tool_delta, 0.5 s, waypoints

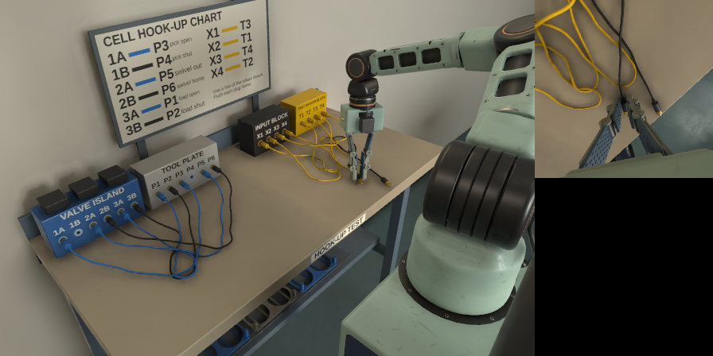R 221 597 917, 1 99 -12, 99 0 11, 13. Base. Camera 620, -2 55 83, 100 4 0

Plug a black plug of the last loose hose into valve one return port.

R458445435503501522487
